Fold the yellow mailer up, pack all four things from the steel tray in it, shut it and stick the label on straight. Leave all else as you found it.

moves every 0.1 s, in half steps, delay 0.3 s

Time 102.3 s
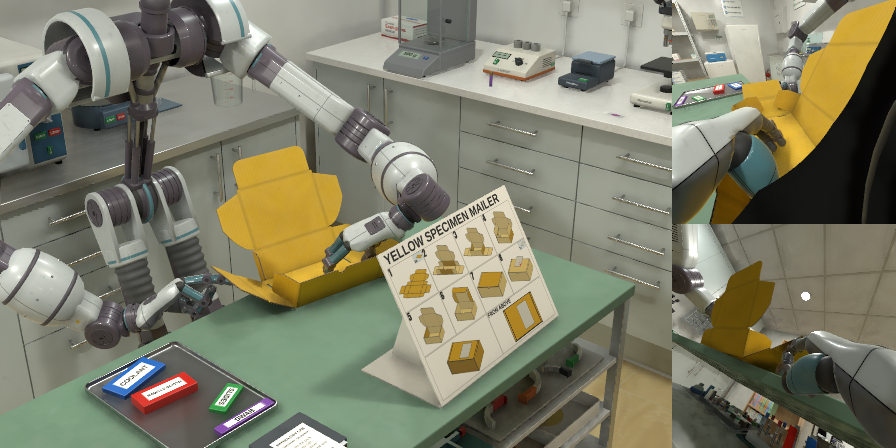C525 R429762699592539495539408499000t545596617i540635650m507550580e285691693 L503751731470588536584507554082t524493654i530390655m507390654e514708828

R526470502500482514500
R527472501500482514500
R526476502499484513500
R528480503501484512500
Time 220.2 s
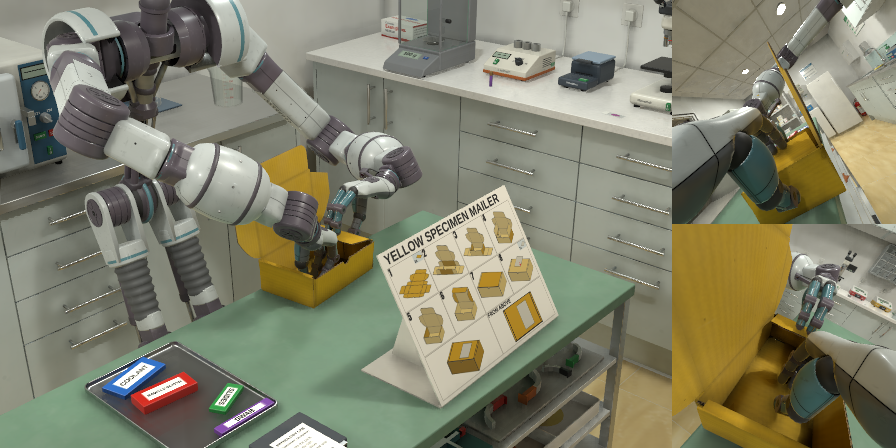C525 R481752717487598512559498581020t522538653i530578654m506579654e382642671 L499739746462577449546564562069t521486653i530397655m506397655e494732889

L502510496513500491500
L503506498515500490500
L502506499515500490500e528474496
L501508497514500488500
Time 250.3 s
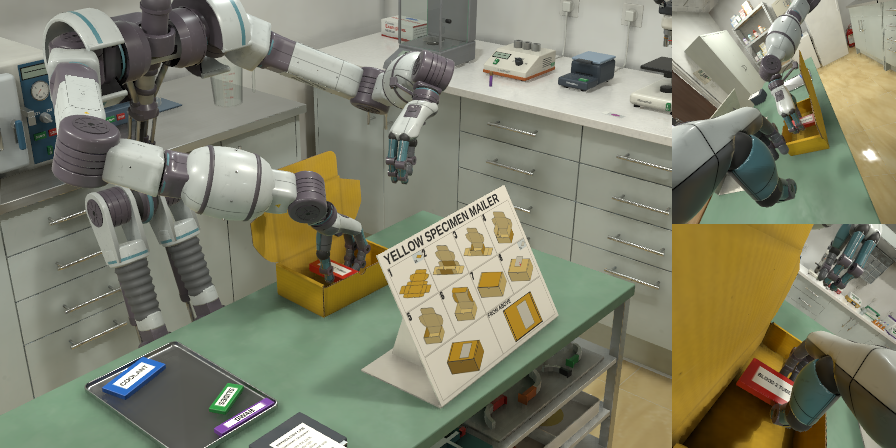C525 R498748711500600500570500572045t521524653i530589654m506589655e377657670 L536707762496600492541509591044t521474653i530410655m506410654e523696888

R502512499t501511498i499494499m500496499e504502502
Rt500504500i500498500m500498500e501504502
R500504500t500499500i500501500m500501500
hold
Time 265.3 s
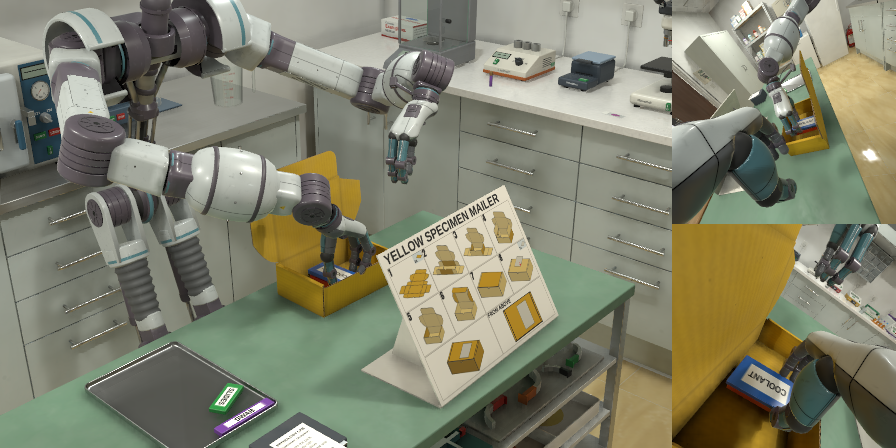C525 R500746709500600500570500572053t521520653i530593654m506593654e380656671 L536707762496600492541509591044t521474653i530410655m506410654e523696888

Rt500519497m501493499
hold
hold
Rt500509499i499494499m500496499
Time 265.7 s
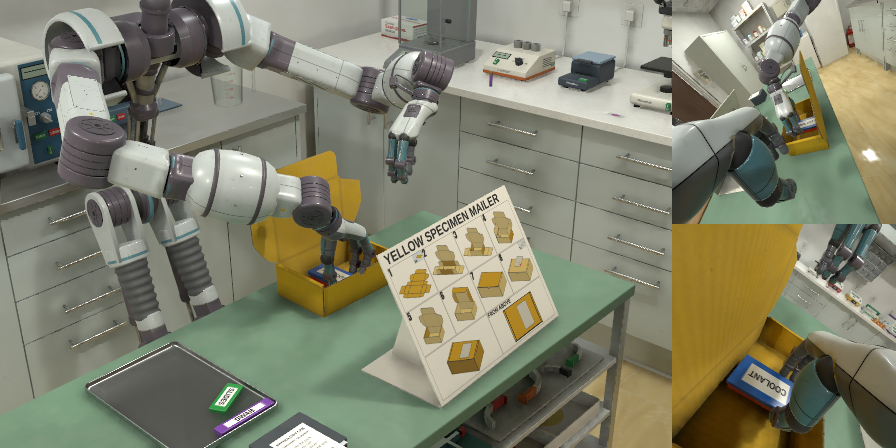C525 R500747709500600500570500572053t521520653i530593654m506593654e380657671 L536707762496600492541509591044t521474653i530410655m506410654e523696888

Rt501500500i499500500m499500500
Rt501500500i500501500
Rt501500500m500501500
Rt500499500i501501500m500501500
Ri500501500m500502500
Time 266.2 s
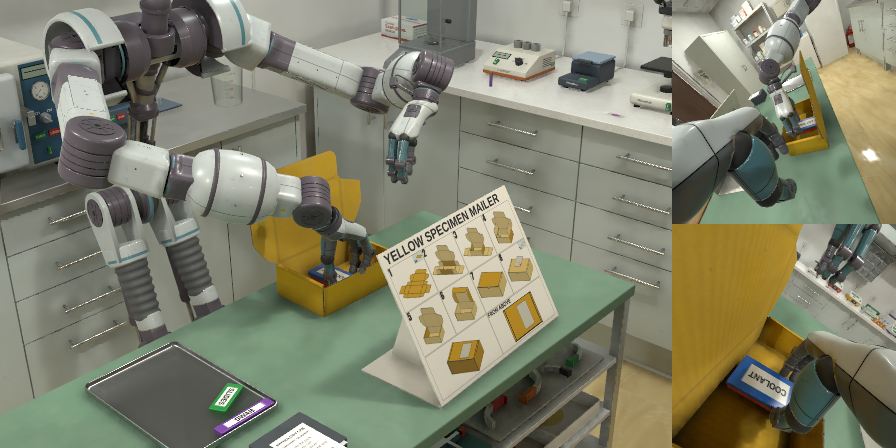C525 R500747709500600500570500572055t521518653i530593654m506593655e380657671 L536707762496600492541509591044t521474653i530410655m506410654e523696888

Rt500496500i500505500m500505500
Rt500494500i500508500m500508500
Rt500495500i500507500
Rt501498500
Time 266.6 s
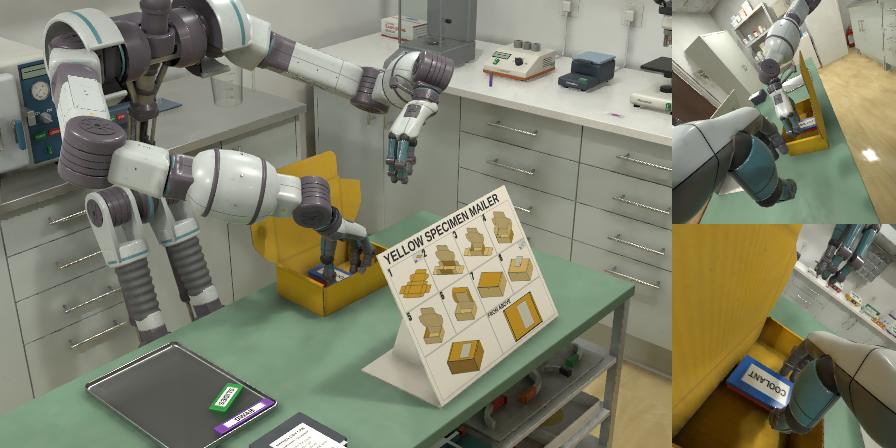C525 R500747709500600500570500572060t521516653i530596655m506597655e380657671 L536707762496600492541509591044t521474653i530410655m506410654e523696888

hold
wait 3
R499490498t500498500i500503500m500503500
R499474498
R501454497
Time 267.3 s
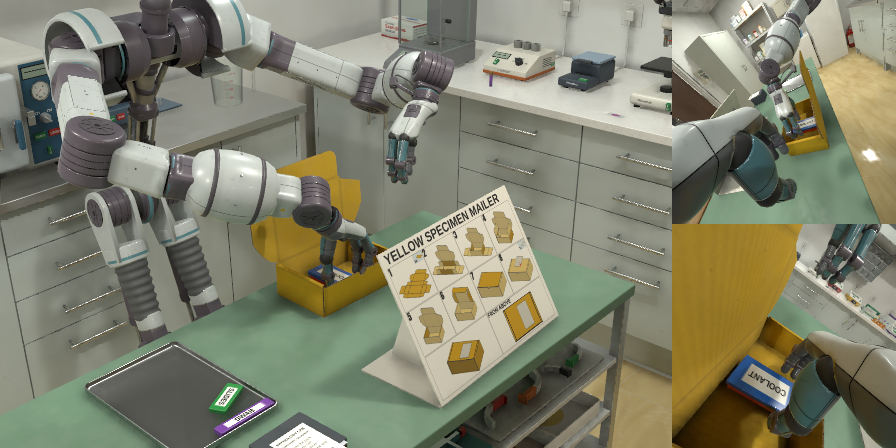C525 R500747709500600500570500572070t521512653i530603655m506603655e380657671 L536707762496600492541509591044t521474653i530410655m506410654e523696888

R499440498t500497500i500503500m500503500e492464496
R498438494e489462495
R495444489t500495500i500505500m500506500e487468494
R489458481501502502500t500498500i499502500m500502500e484480494
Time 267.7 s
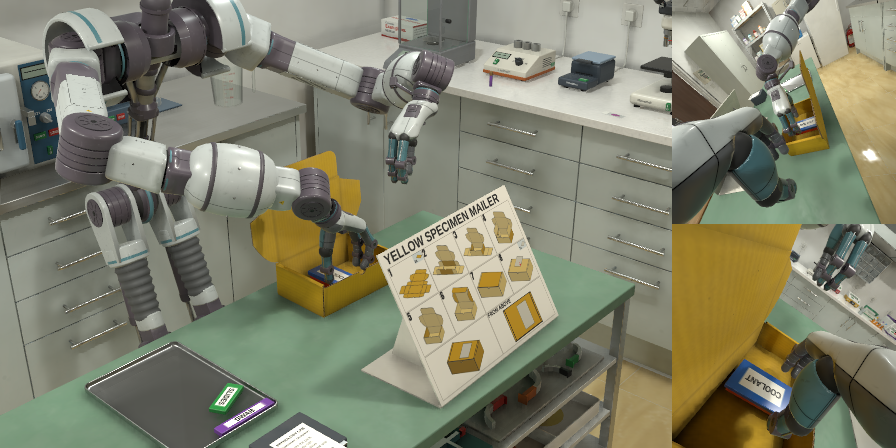C525 R500739709500600500570500572076t521510653i530606655m506606655e378653670 L536707762496600492541509591044t521474653i530410655m506410654e523696888

R485460474t500496500i499504500m500504500e478482493
R486464471501502502500i500502500m500502500e477484494
R486474478501502502500t500495500i500505500m500505500e482490495
R490486485t500492500i500507500m500507500e489494498
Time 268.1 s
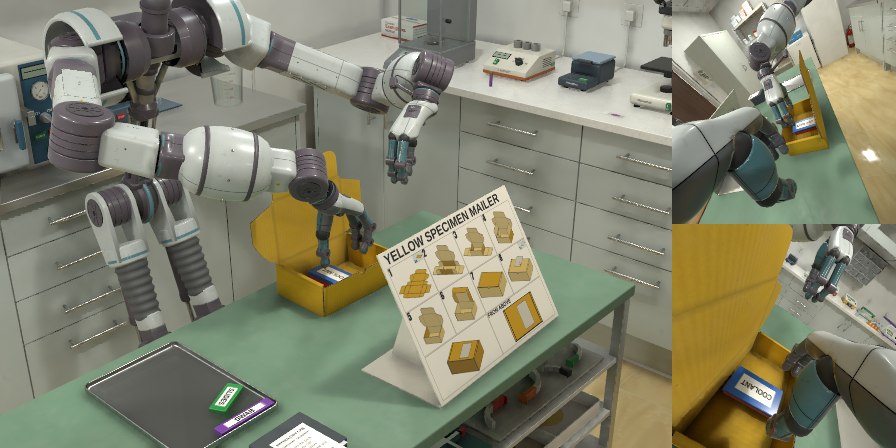C525 R498729706500600500571500571084t521506653i530610655m505610655e375648669 L536707762496600492541509591044t521474653i530410655m506410654e523695888

Rt500490500i500510500m500510500e494498499
Rt500492500i500508500
R500502500501500502500i500504500
hold
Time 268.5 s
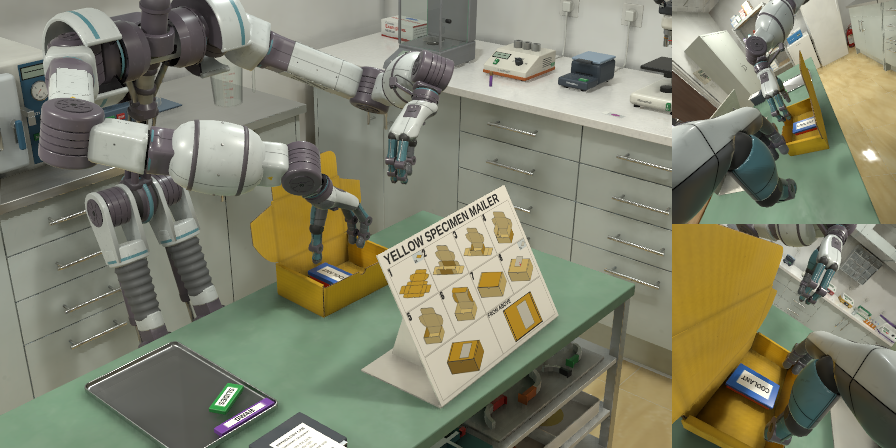C525 R496725702499600500571500570102t521497653i530619655m505619655e372646668 L536707762496600492541509591044t521474653i530410655m506410654e523695888

hold
hold
Rt500499500i499501500m500493499
Rt500497499i496503499m501466491
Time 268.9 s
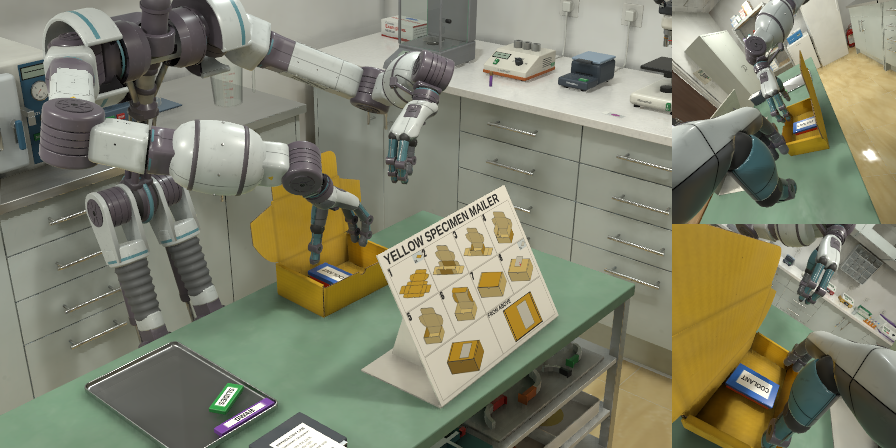C525 R496725702498600501571500570110t521493653i530623655m505623655e372646668 L536707762496600492541509591044t521474653i530410655m506410654e523695888

Rt500495499i493505499m502441466
Rt500495499i493505499m502446449
Rm505471453
hold
Rm500498490
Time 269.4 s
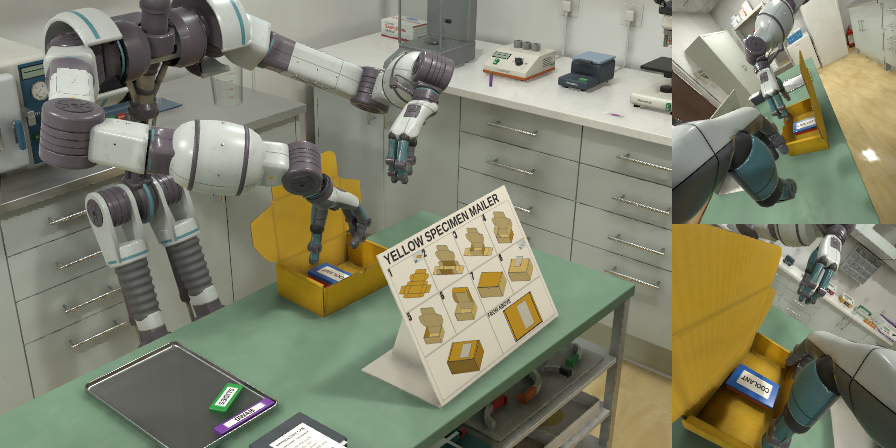C525 R496726702498600501571500570091t521488652i524628653m504571631e372646668 L536707762496600492541509591044t521474653i530410655m506410654e523695888

Rm500500496
Rt500501501i500498501m500500498
R496500493500504500500t500504501i500495501
R489498483500508500500t500506501i500494501
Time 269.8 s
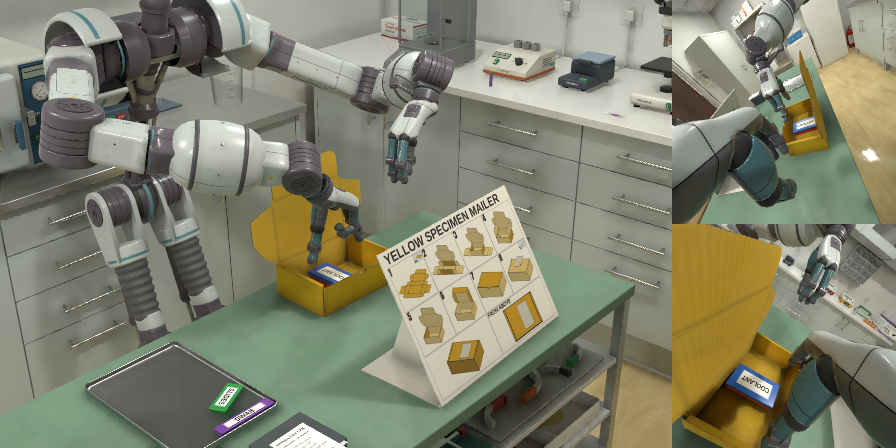C525 R496725702498600501571500570085t521487652i521628653m509554594e372646668 L536707762496600492541509591044t521474653i530410655m506410654e523695888

R477496465500510500500t500508501i500493501
R468494452502510499500i500493500e458492492
R458492437502512499500t501508500i500491500
R452490428500514500500t501507500i500490500
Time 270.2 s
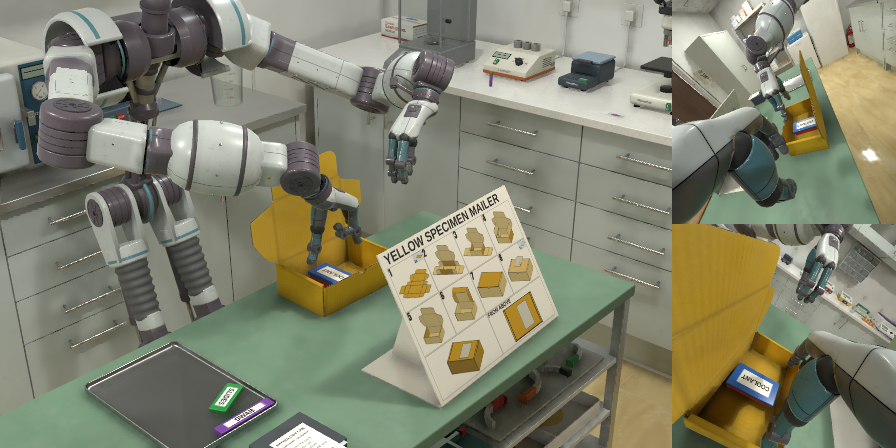C525 R495725700498600501573501568077t521491653i522622654m509554593e369646668 L536707762496600492541509591044t521474653i530410655m506410654e523695888

R447492420501516502500i500490500e437496492
R445492414501516502500t500503499i500490496e438494493
R444492412501516502500t499506500i500490490e437494496
R444492412500516500500t499509500i502491486e440496497
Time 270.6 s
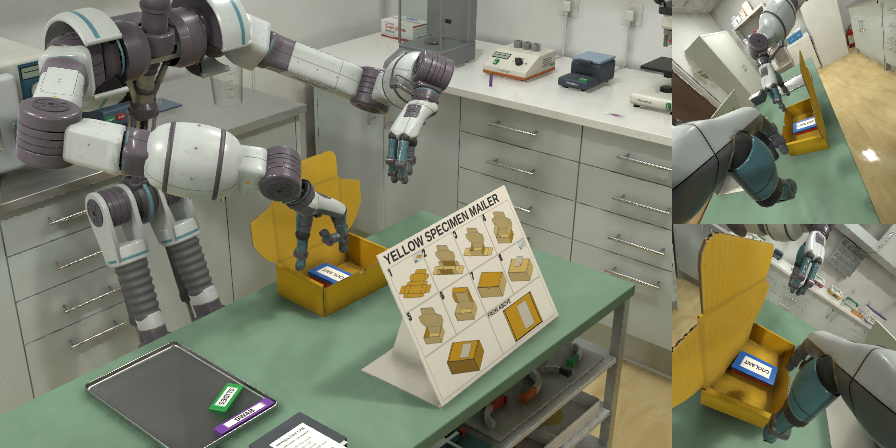C525 R486724687499600502579500561061t522502654i522610655m509554593e357645666 L536707762496600492541509591044t521474653i530410655m506410654e523695888

R446494416501516502500t500510497i503491485e445498501
R450498421501518502500t501510491i502496492e452500501
R456498423498520501500t502510485i501496496e455496501
R458506422498524501500t502510483i500497499e458498502
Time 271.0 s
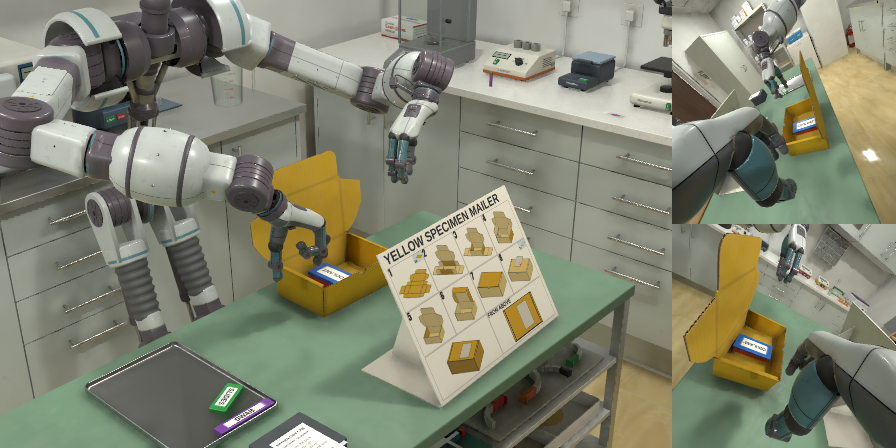C525 R473722668499600503586500550043t521511653i524594639m509554593e345644665 L536707762496600492541509591044t521474653i530410655m506410654e523696888

R459508421497526499500t501508490i500501500e461498502
R460506418497528499500t500502500i501497499m500500499e462496504
R458512420497528499500t500498500i500499500m500500501e465500502
R458516420498528501500t500501498m500500501e468502502
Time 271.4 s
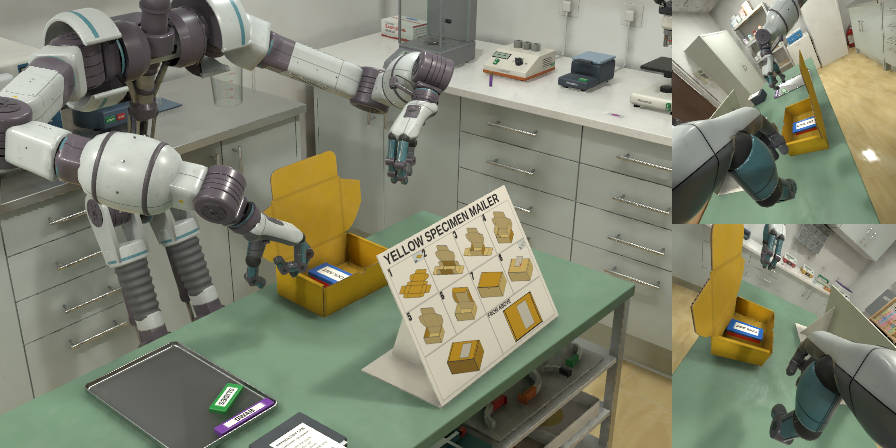C525 R466723654499600503592500538029t524523636i525590635m509554593e336644666 L536707762496600492541509591044t521474653i530410655m506410654e523695888

R460514418497530499500t501503496e471500503
R464514421497530499500t500502500i500497499m500500499e474498505
R464518425497530499500t500502500i500500499
R468524430497528499500t500501500i500501500
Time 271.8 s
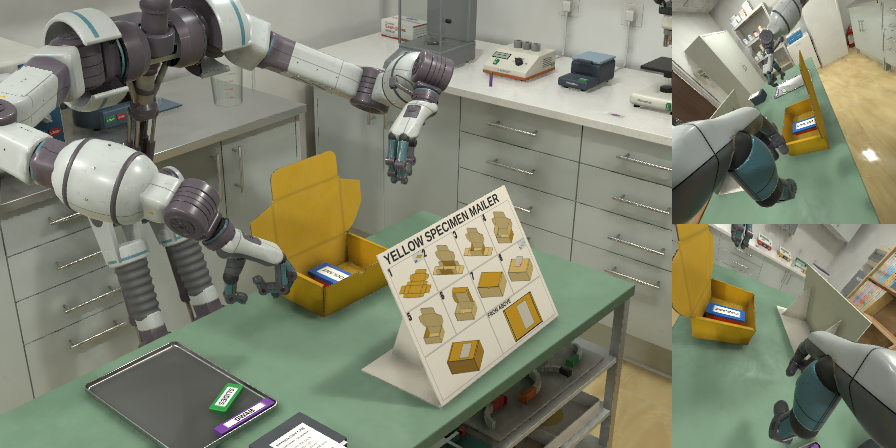C525 R457725638499600502598501519027t524525635i525589635m509554593e330644666 L536707762496600492541509591044t521474653i530410655m506410654e523696888

R473522434497528499500t500501499
R476520439496526501500m500500501
R478524445497524499500e497496499
R479528451497522499500e502500499
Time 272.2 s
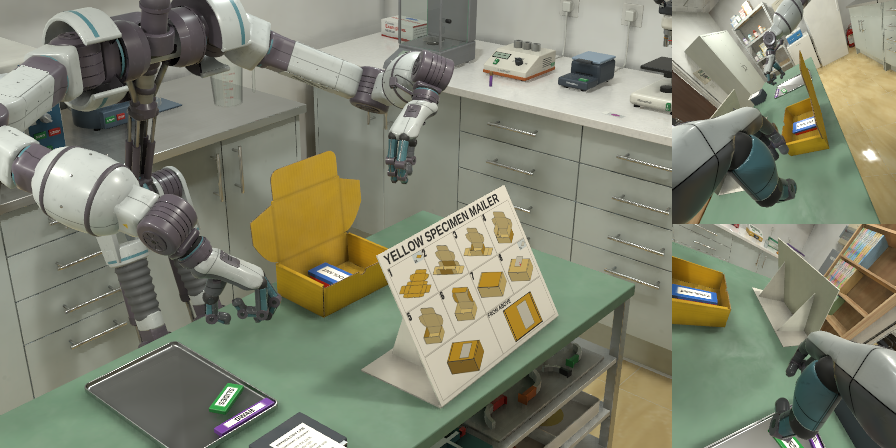C525 R451729623500600501600500499024t524527634i525589635m509554592e327645667 L536707762496600492541509591044t521474653i530410655m506410654e523695888

R482534455498520501500e504506499
R484534458498520501500e507508500
R488532467498518501500
R493520476499514498500
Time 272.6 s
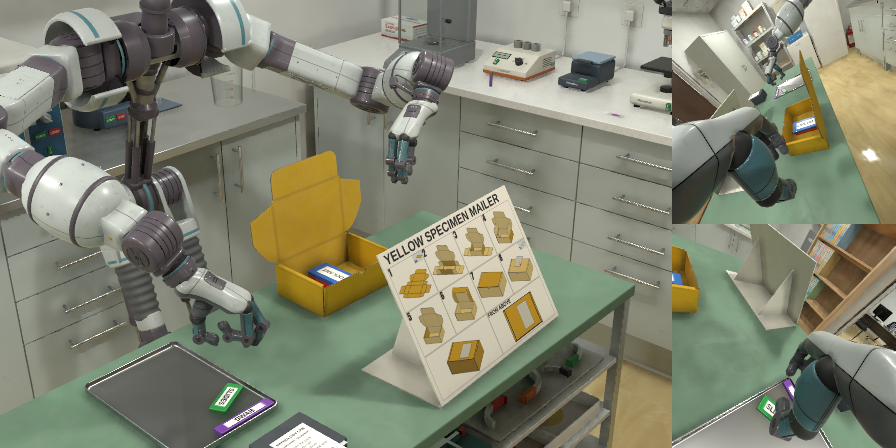C525 R446734612500600500598500482024t524527633i525589635m509554593e327646667 L536707762496600492541509591044t521474653i530410655m506410654e523695888

R497512488
hold
hold
hold
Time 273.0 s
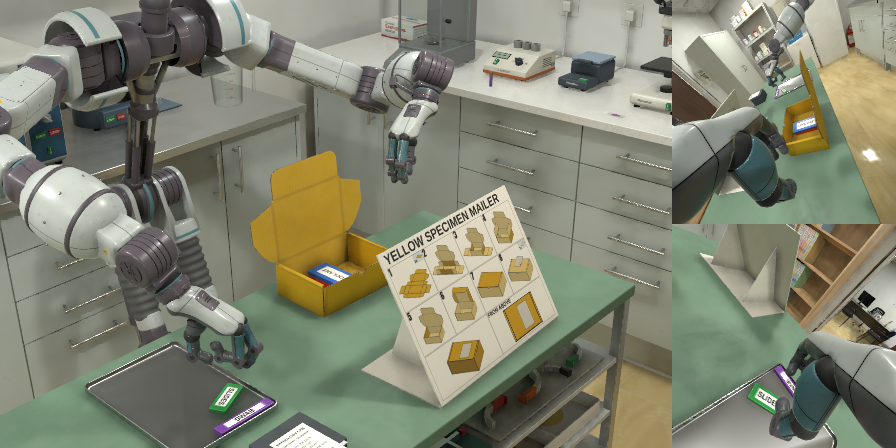C525 R444739605500600501596500471024t524527633i525589635m509554593e328647667 L536707762496600492541509591044t521474653i530410655m506410654e523695888

hold
R500518500500502500500
R500536500
R501554502
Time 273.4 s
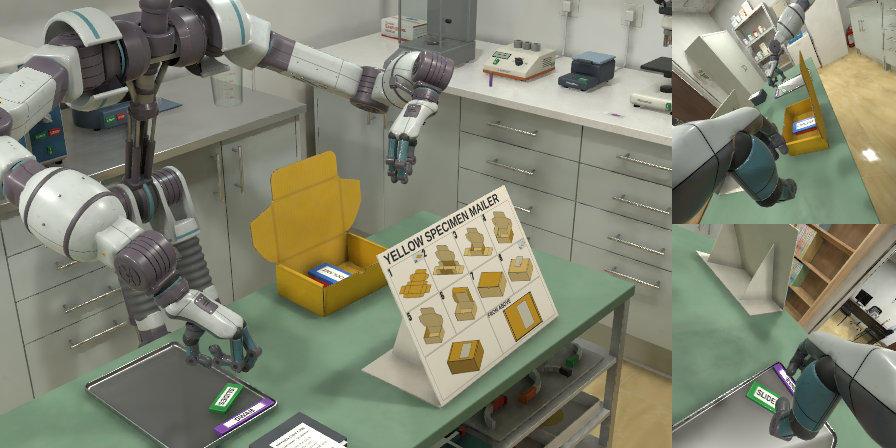C525 R444739605500600500596500471024t524527633i525589635m509554593e328647667 L536707762496600492541509591044t521474653i530410655m506410654e523695888

R503556501
R502550499e516518499
R500540500
R500526500
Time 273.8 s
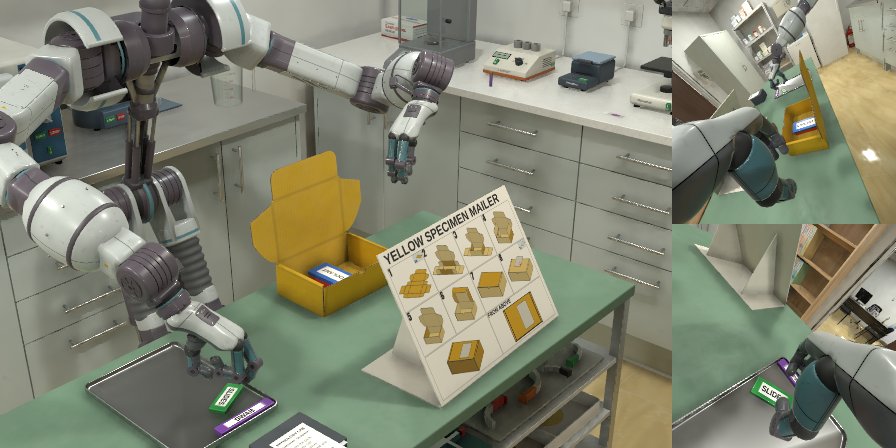C525 R444748605500600500595500470024t524527633i525589635m509554593e330652667 L536707762496600492541509591044t521474653i530410655m506410654e523695888

R498524501
R498520501
R500516500
R502508499
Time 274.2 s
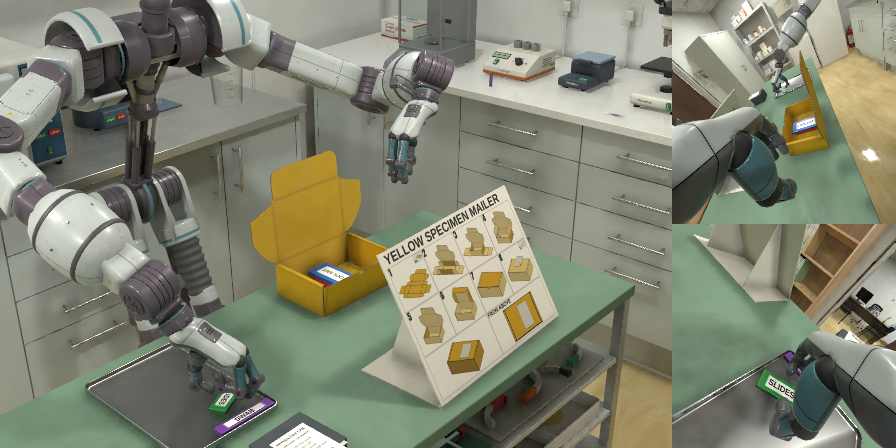C525 R444755605500600500595500470024t524527633i525589635m509554593e332654667 L536707762496600492541509591044t521474653i530410655m506410654e523695888

R501506502
hold
hold
R500504500
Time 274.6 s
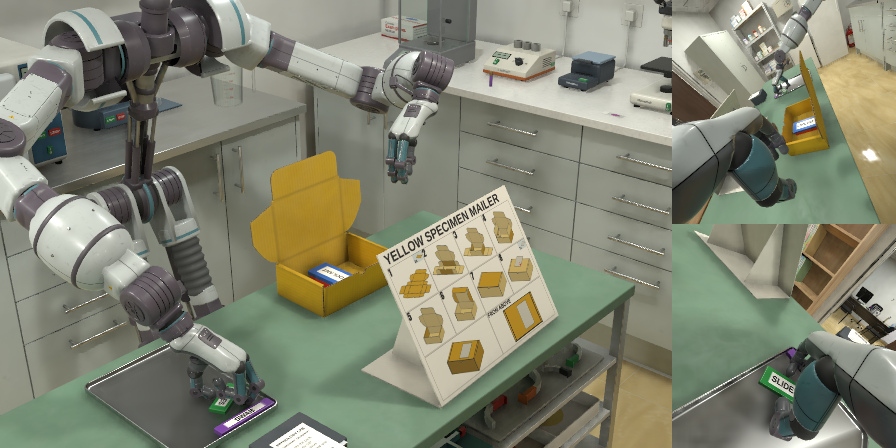C525 R444757605500600500595500470024t524527633i525589635m509554593e333655667 L536707762496600492541509591044t521474653i530410655m506410654e523695888

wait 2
Rt500504500i500497501
R500502500t500505500i500496501
Ri500495501
Rt500503500i501495500
Ri501495500
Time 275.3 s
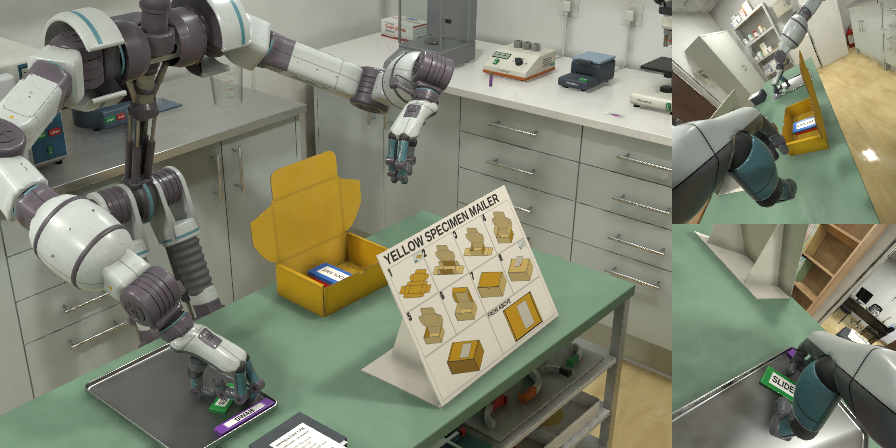C525 R444757605501600500595499470021t524529633i525588635m509554593e333656667 L536707762496600492541509591044t521474653i530410655m506410654e523695888

Rt500498500i500499500m500500499
Rt500500499i500498499m500500497
Rm500499496
Rt500504499i500497499m500500496
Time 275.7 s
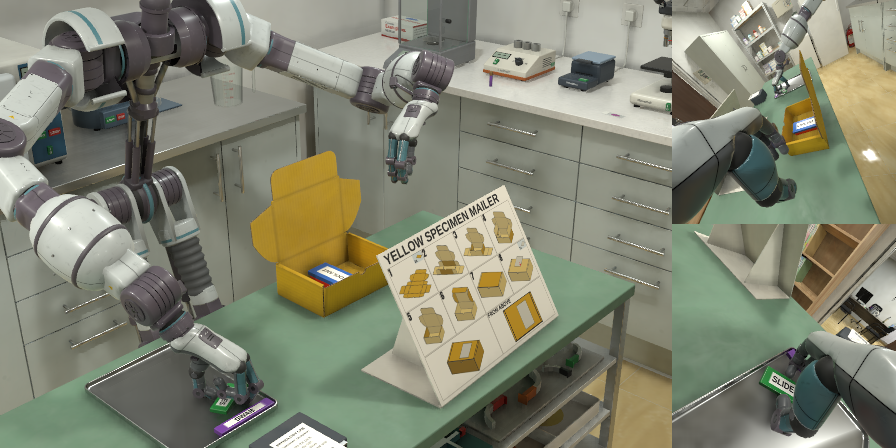C525 R444757605500600500595500470016t524532634i526583635m509554593e333655667 L536707762496600492541509591044t521474653i530410655m506410654e523695888

Rm500500496
Ri500497500m500500496
Rm500500496
Rm500500496
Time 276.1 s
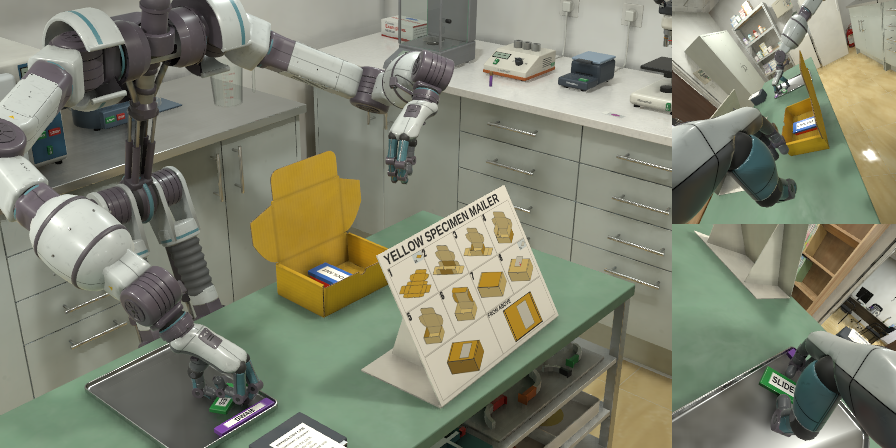C525 R444757605500600500595500470016t524532633i526582635m509554589e333655667 L536707762496600492541509591044t521474653i530410655m506410654e523695888

Rm500500496
hold
R499498498t501502499m500501498
R499490498
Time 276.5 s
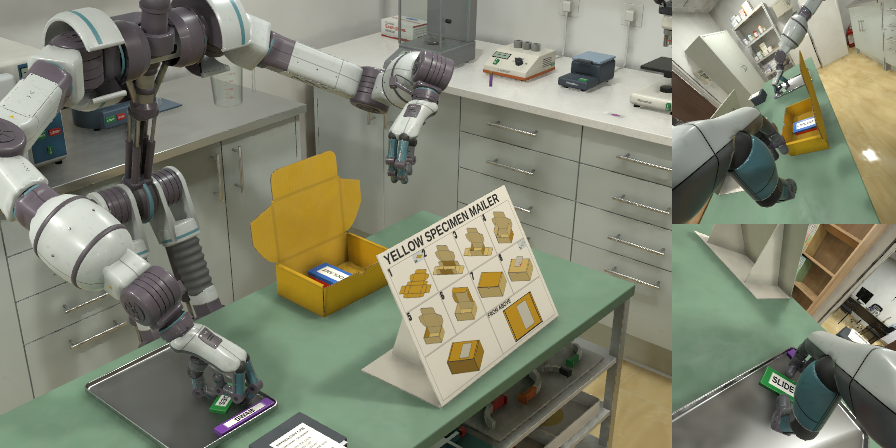C525 R444757605500600500595500470016t524532633i526582635m509554583e333655667 L536707762496600492541509591044t521474653i530410655m506410654e523695888

R500484500
R500478500
R498480501
R500480500
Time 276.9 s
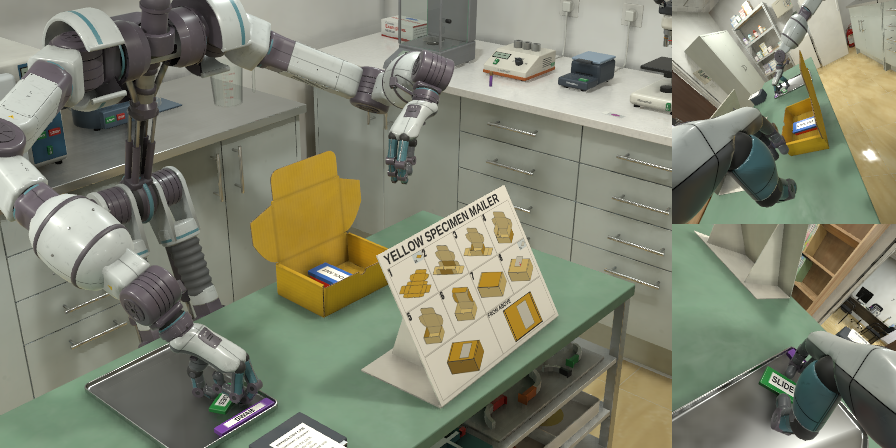C525 R444756605500600500595500470016t525533633i526583635m509555581e332655667 L536707762496600492541509591044t521474653i530410655m506410654e523695888

R500480500
R500480500
R500484500
hold
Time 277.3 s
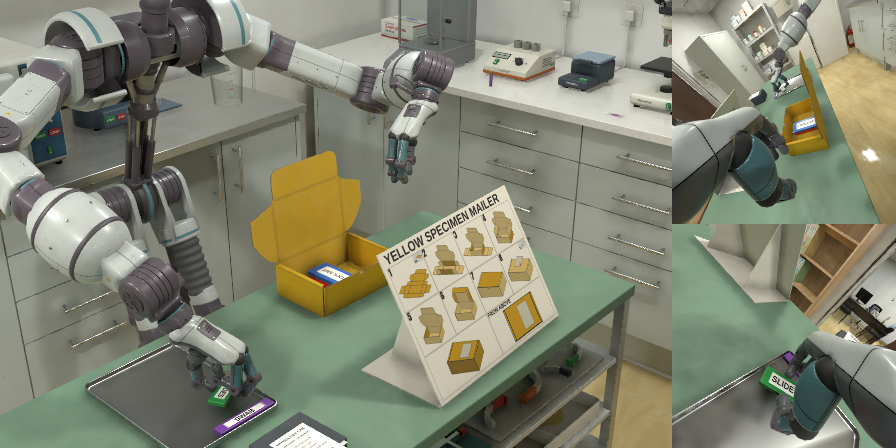C525 R444752605500600500595500470016t525533633i526583635m509555581e331653667 L536707762496600492541509591044t521474653i530410655m506410654e523695888

hold
hold
R501494502500498500500
R501486504500496500500e499486498
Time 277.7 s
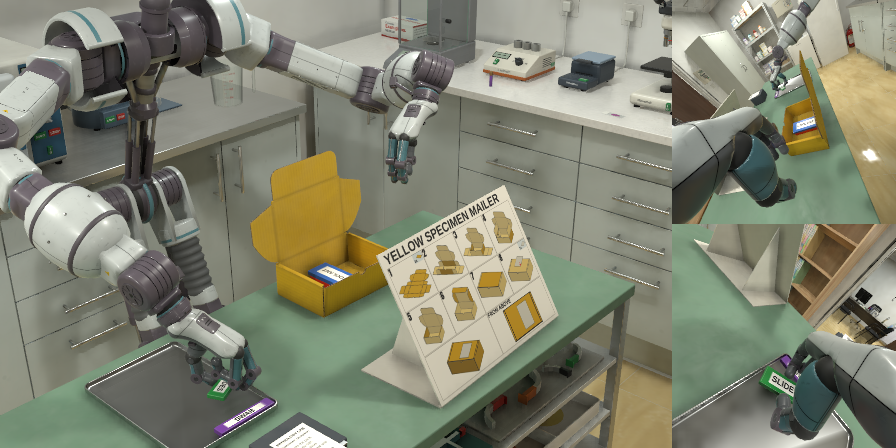C525 R444749605500600500595500470016t525533633i526583635m509555581e330652667 L536707762496600492541509591044t521474653i530410655m506410654e523695888

R503474508500496500500e497482499
R503468512500496500500i501496498
R504464514500496500500
R504468517501494502500
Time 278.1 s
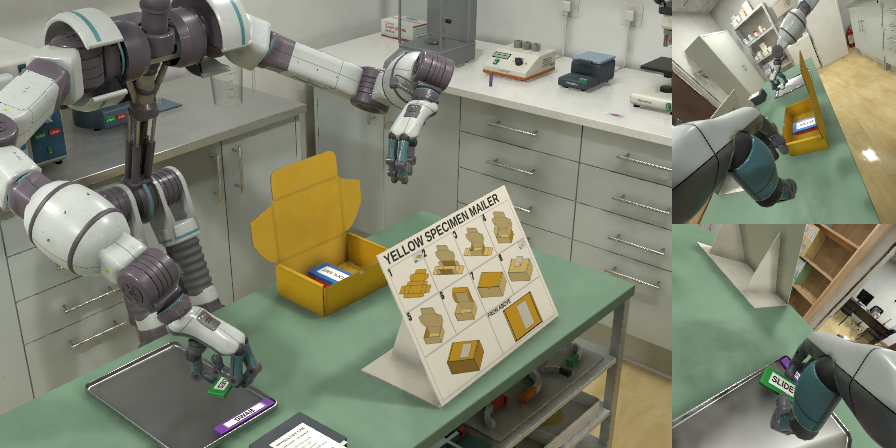C525 R444747606500600500596500472016t525533633i526583635m509555581e330650666 L536707762496600492541509591044t521474653i530410655m506410654e523695888

R509470521501490502500
R511470524500484500500
R515474533500482500500
R516474542500480500500
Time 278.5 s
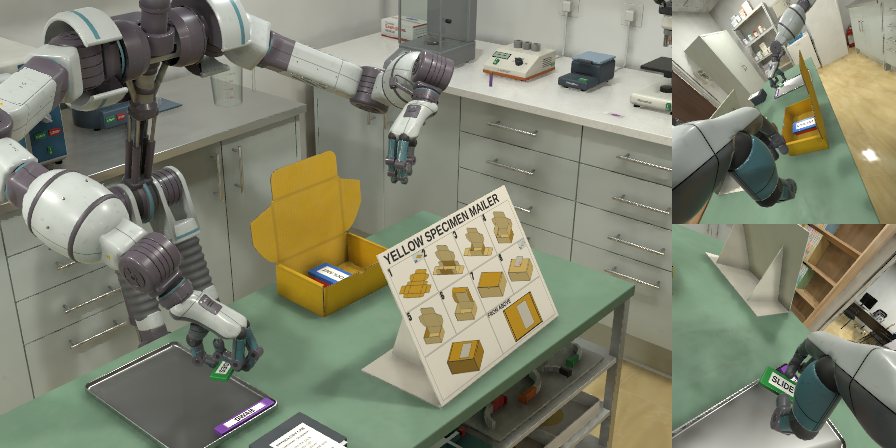C525 R445740609500600500597500476016t525533633i526582635m509555581e328647667 L536707762496600492541509591044t521474653i530410655m506410654e523695888

R522472548500478500500e502490499
R523474552503476501500e506490498
R525476555503476501500
R526478557502476499500
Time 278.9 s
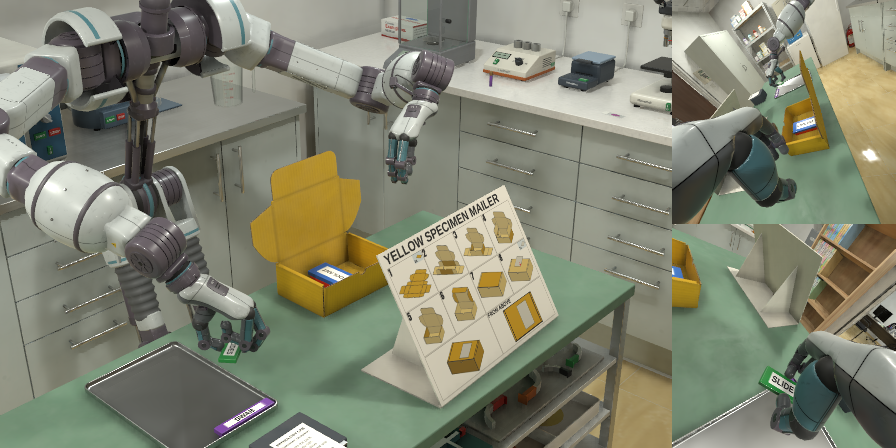C525 R449734617500600499600500490016t525533633i526582635m509555581e327646667 L536707762496600492541509591044t521474653i530410655m506410654e523695888

R526482557500476500500
R526488560501476502500
R527490559501476502500e518496498
R527494562503476501500e519496497
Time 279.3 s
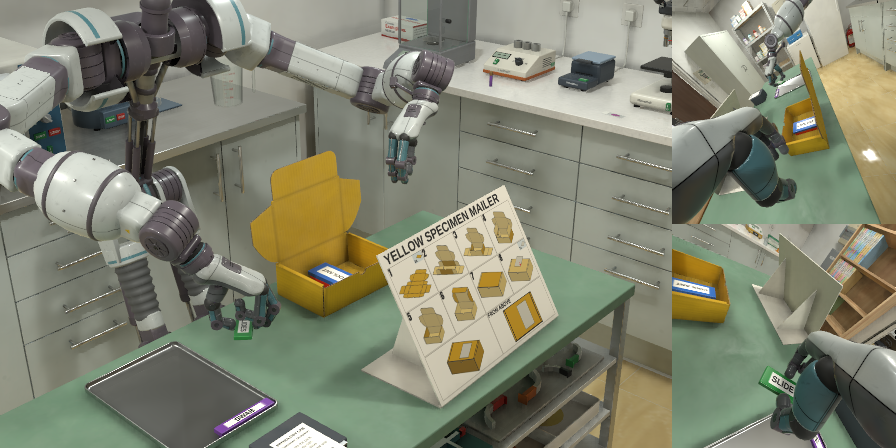C525 R454730629500600499600500507016t525533633i526582635m509555581e328646667 L536707762496600492541509591044t521474653i530410655m506410654e523695888

R528496563503476501500
R530494567503476501500
R531492568502476499500
R529494569502476499500e528500498
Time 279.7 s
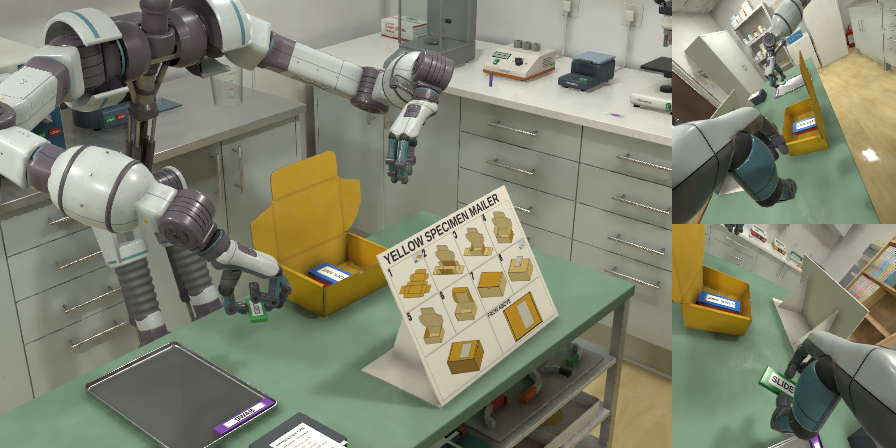C525 R459729641499600500597500524016t525533633i526582635m509555581e332645666 L536707762496600492541509591044t521474653i530410655m506410654e523696888

R532496573501476502500
R533496572501476502500
R533498572503476501500
R532500570503478501500e538502499
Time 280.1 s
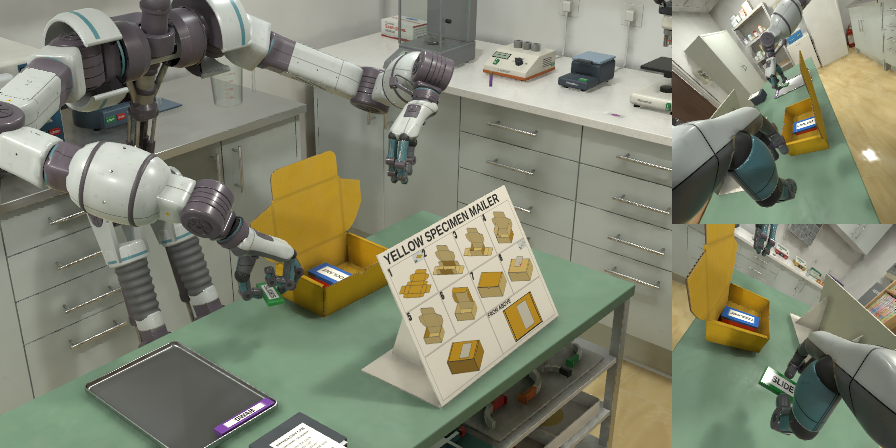C525 R465727655500600500592500540016t525533633i526582635m509555581e337645666 L536707762496600492542509591044t521474653i530410655m506410654e523695888

R534496566502480499500e540498499
R535496563500480500500e543498500
R533502564501484502500e542504501
R538502564501488502500e542502501
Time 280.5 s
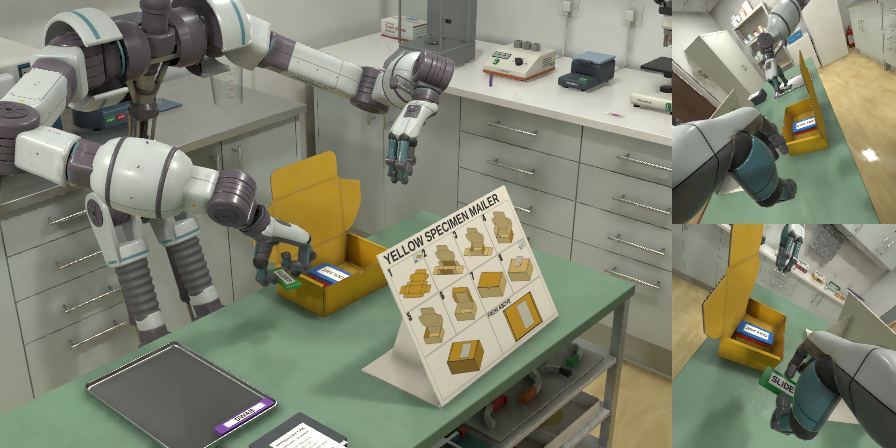C525 R472726669499600501584500554016t525533633i526582635m509555581e345646665 L536707762496600492542509591044t521474653i530410655m506410654e523695888

R539502563502490499500e542500501
R539504563502490499500
R538506561500490500500
R538504561500492500500
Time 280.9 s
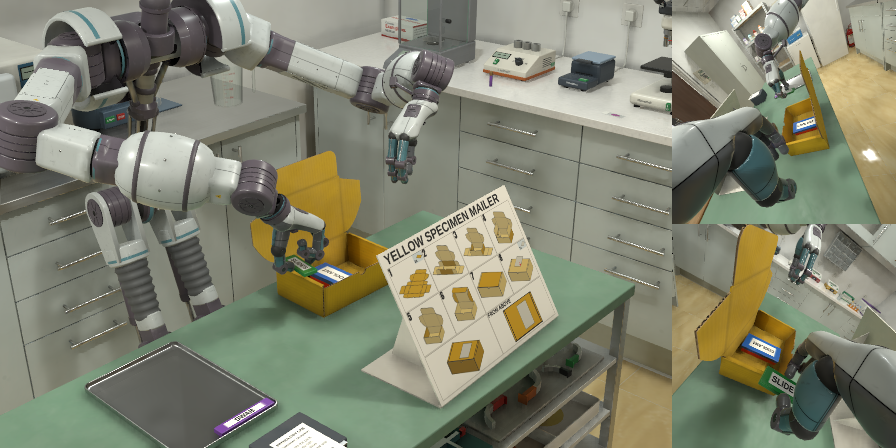C525 R480727682499600501579500562016t525533633i526582635m509555581e353646666 L536707762496600492541508591044t521474653i530410655m506410654e523695888

R537508562500492500500e546500508
R536508558502492499500e545498506
R534506552501492497500e543500507
R528512549500492500500
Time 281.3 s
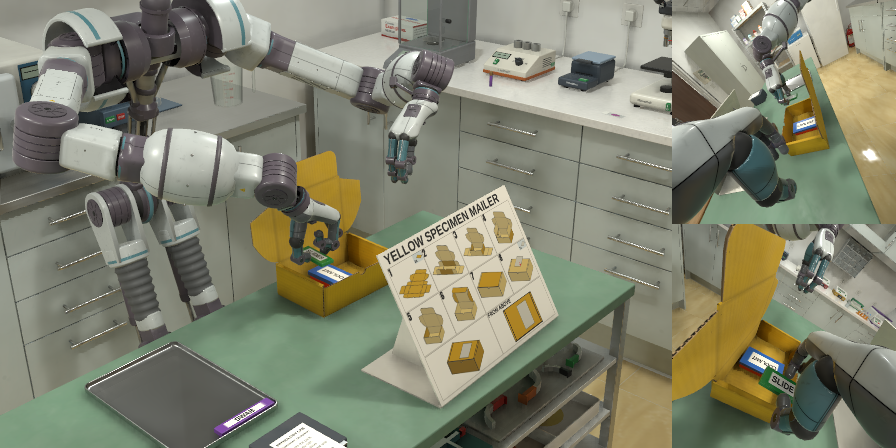C525 R487728695498600501575501566016t525533633i526582635m509555581e363647667 L536707762496600493541508591044t521474653i530410655m506410654e523695888

R525506541500494500500
R521508534500494500500
R516518528
R514520524499498498500
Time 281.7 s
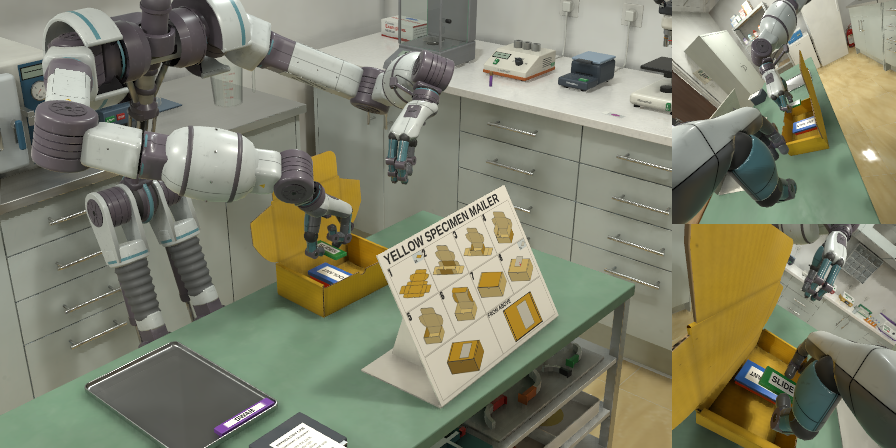C525 R494730704499600501571500570016t525533633i526582635m509555581e371647668 L536707762496600492541509591044t521474653i530410655m506410654e523695888

R510528522498500497500
R508536519e512510504
R506538513
R506536508
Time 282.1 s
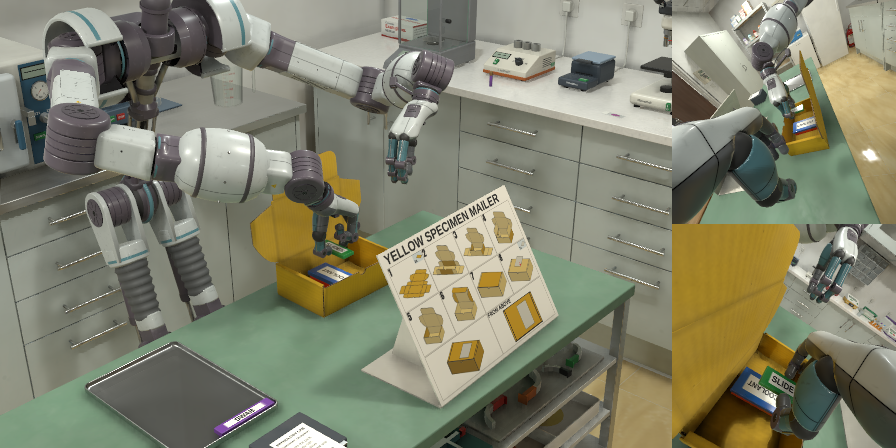C525 R497734710499600500570500572016t525533633i526582635m509555581e375650669 L536707762496600492541509591044t521474653i530410655m506410654e523695888

R502536503
R501534502
R500530500
R500528500
